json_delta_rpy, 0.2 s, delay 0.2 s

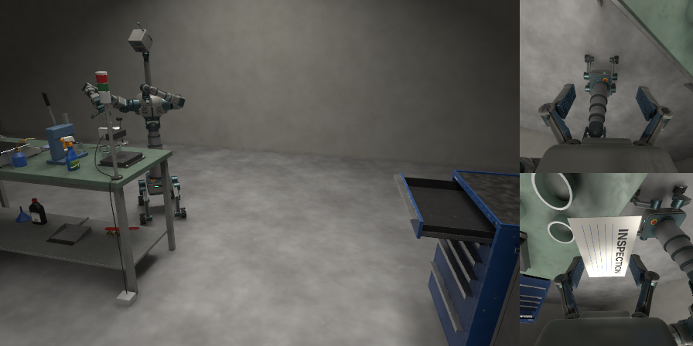R 513 -336 162, 0 29 -96, -100 0 0, 75. L 487 -49 235, 0 0 -100, 0 -100 0, 96. Base. Camera 3394 -149 776, -88 32 -35, 34 94 1

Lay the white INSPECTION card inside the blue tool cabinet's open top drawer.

{"right": {"position": {"x": -0.1, "y": -0.3, "z": -0.1}, "grip": 0.74}, "left": {"position": {"x": -0.1, "y": -0.4, "z": 0.0}}, "base": {"forward": 1.3, "left": 11.8, "turn_left": 0.7}}
